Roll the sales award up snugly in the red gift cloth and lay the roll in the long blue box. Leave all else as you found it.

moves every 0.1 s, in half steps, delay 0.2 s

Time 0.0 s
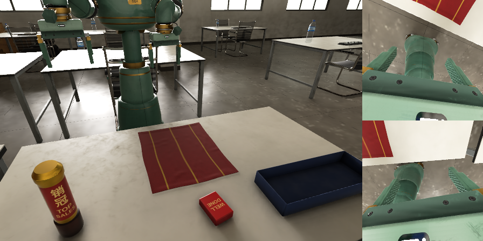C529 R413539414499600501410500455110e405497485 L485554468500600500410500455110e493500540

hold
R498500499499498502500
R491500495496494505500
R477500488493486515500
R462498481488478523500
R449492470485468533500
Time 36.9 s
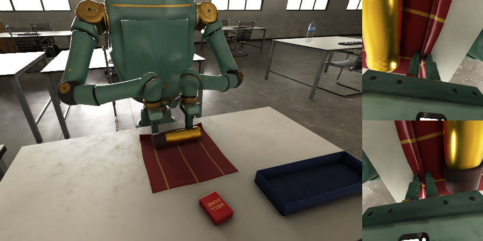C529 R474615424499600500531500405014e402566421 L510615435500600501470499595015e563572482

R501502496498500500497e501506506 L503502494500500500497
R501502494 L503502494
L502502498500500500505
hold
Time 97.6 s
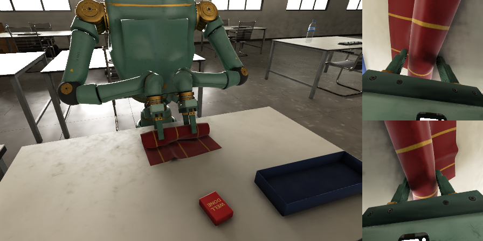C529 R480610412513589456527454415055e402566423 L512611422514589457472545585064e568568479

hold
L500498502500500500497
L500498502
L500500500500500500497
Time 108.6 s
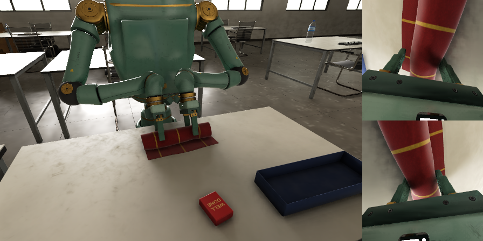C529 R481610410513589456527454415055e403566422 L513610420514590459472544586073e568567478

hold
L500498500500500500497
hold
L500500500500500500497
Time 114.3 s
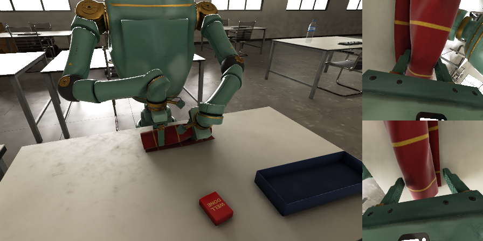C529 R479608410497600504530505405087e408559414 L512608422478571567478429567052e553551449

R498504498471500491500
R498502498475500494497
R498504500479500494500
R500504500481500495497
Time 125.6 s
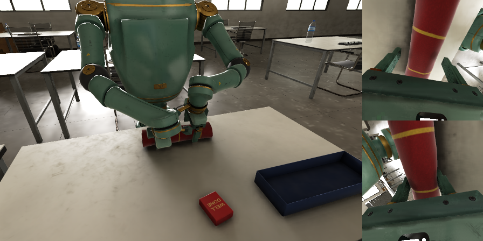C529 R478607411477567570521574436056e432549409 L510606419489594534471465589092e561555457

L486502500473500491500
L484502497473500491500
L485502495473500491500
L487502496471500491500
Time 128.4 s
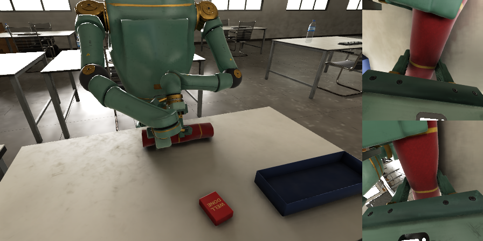C529 R478607410477568570520574436056e432549409 L500610414514588454473548584052e558567469

R499496504502498500509 L500498500500500500495
R497494504500498500507
R498494502494500499500
R500494500490500496500
R501496496490500496503
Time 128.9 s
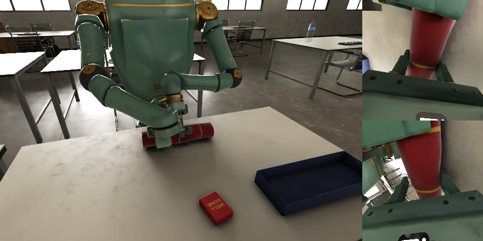C529 R478607411476567570521574436075e431549409 L501610414515588455473548584052e558567469

R501494492492500497508
R500490488492500497500
R501486484489500496506
R500482480485500495500
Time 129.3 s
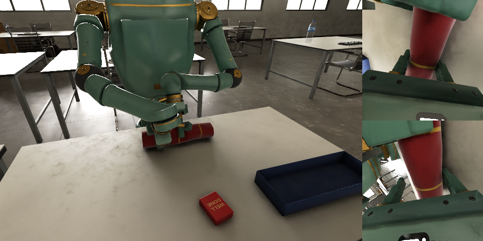C529 R478606410478572565522569431082e428549408 L500610414514588455473548584052e558567469

R498476477483500495500
R492470478483500495500
R487468481483500495500
R481468480483500495500
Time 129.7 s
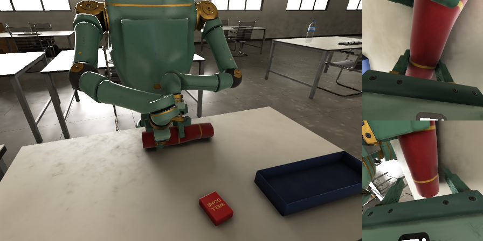C529 R478602405480580557525560424088e424547406 L500610414514588455473548584052e558567469

R477468482483500495504e459492493
R473472483483500495500
R470478487483500495497
R470480489483500495500 L500492500
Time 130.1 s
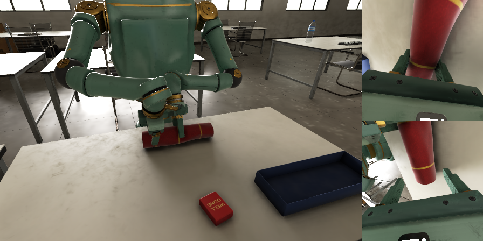C529 R474595401484588546527548417092e416544403 L500610414514588455473548584052e558567469

R465482490485500495500 L500486500
R461484493485500495500 L500480500502500500500
R458486495483500495500 L500474500504500501500
R456486496483500495500 L500466500506500501500
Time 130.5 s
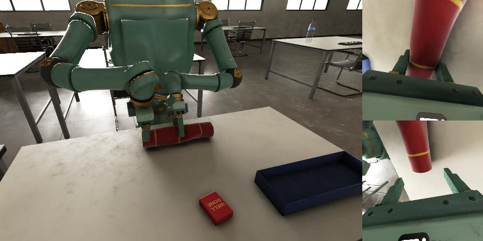C529 R467590398488593534528536411089e405542403 L500609414514588455473548584052e558567469

R452486498483500495500 L502464500506500501500
R447488499483500495500e437502524 L504464499506498501500
R443490500483500495500 L509466495506498501500
R441492502483498495500 L513466494506500501500
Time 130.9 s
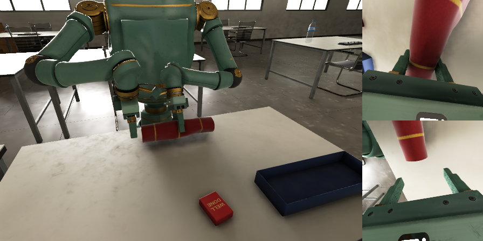C529 R458587397492598520530522407089e392541405 L501603413513590458473544586052e557566467

R442492504485498495500 L516468493504500503500
R444494505487500496500 L518472491504500503500
R451496504487500496500 L517476493504500501500
R463498504490500498500 L513482494
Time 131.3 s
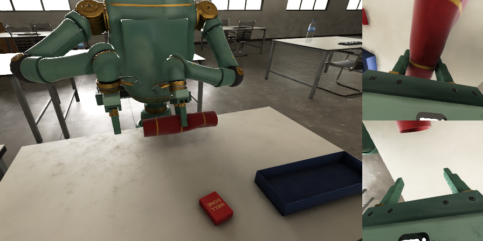C529 R445585397497600507531508405089e378541412 L503596412512592462472540587052e559564465

R475498504494500499500 L509488495502500500500
R487498502 L504492499
hold
hold
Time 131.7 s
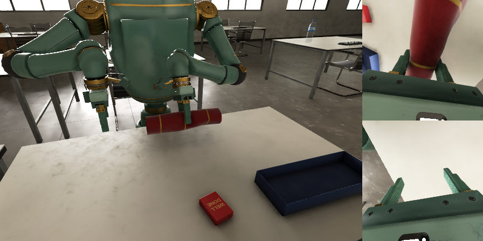C529 R437585397499600500531500405089e368540418 L506592411511593465472537588052e561562464

hold
hold
hold
B502502500
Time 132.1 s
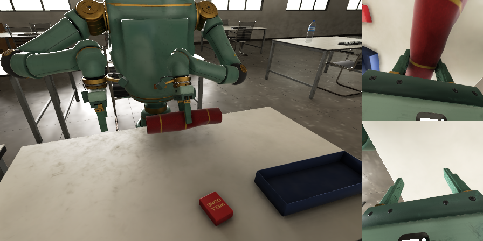C529 R436585397499600499531500405089e368539418 L506592411511593465472537588052e561562464

B503504500
R502500500 B504504500
B505505500
B505506500
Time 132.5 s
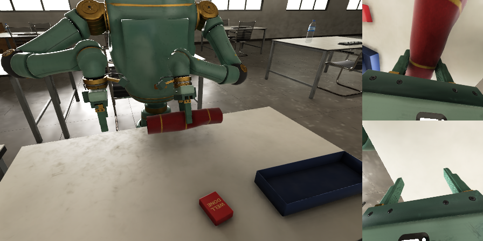C529 R437585397499600500531500405089e369539418 L507592410511593465472537588052e562562463

L502498500 B506507500
B507507500
B507507500
B506507500
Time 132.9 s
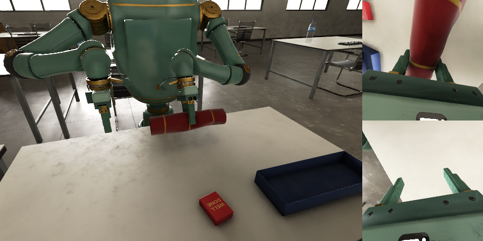C529 R440585396499600499531500405089e372539416 L510592409511593465472537588052e565562462

B506508500
B507508501
B507507501
B506506500
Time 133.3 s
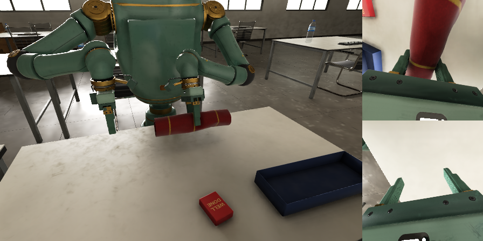C529 R444585394499600500531500405089e376539415 L514592407511593465472537588052e569562460

B504505500
B503504500
B503503500
B503502500
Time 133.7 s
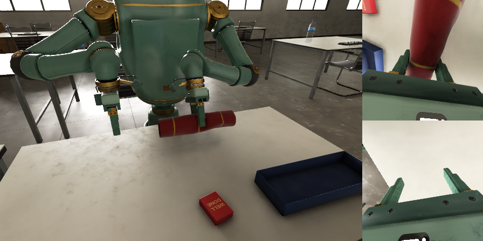C529 R448585392499600500531500405089e379539413 L518592405511593465471537588052e572562459

hold
B500501500
B501502500
B502503500
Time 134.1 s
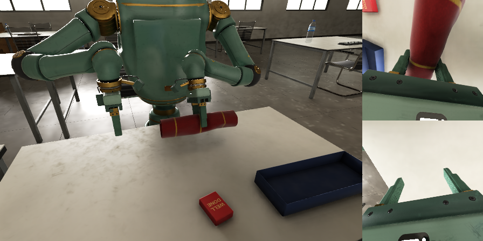C529 R449585391499600500531500405089e380539412 L519592405511593465471537588052e573562458

B503503500
B504504500
B505506500
B506507500
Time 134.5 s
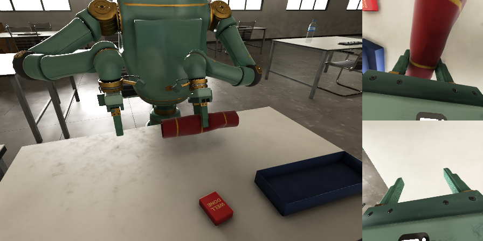C529 R450585391499600500531500405089e382540412 L521592404511593465471537588052e575562458

B507507500
B507507500
B507507500
B507508500
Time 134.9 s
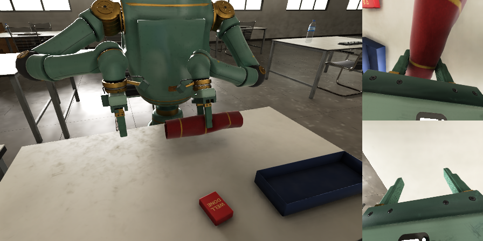C529 R454585390499600500531500405089e385539410 L524592403511593465471537588052e578562456

B506508500
B506507500
B506506500
B505506500
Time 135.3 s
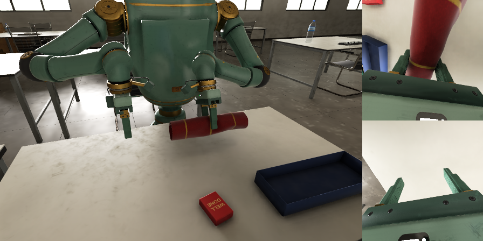C529 R458585388499600500531500405089e389539409 L528592401511593465471537588052e582562454

B505505500
B504504500
B502503500
B501502500
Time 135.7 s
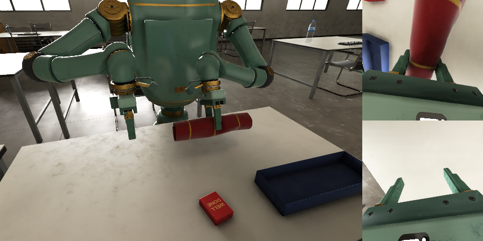C529 R461585386499600500531500405089e392539407 L531592400511593465471537588052e585562453

hold
B502501500
B503502500
hold
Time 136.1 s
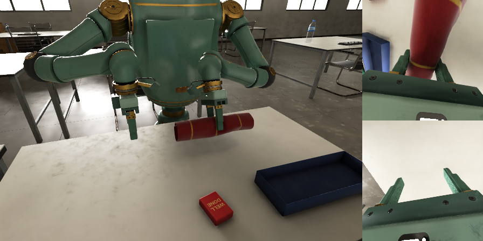C529 R462585386499600500531500405089e393539407 L532592399511593465471537588052e586562452

hold
hold
hold
hold
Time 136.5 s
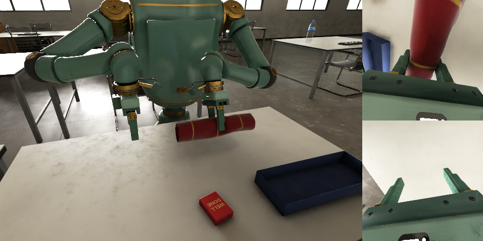C529 R463585385499600500531500405089e394539406 L533592399511593465471537588052e587562452

hold
hold
hold
hold
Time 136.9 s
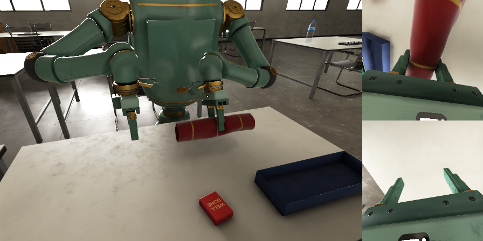C529 R463585385499600500531500405089e394539406 L533592399511593465471537588052e587562452

hold
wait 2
L509494497
L517490495
L528488491
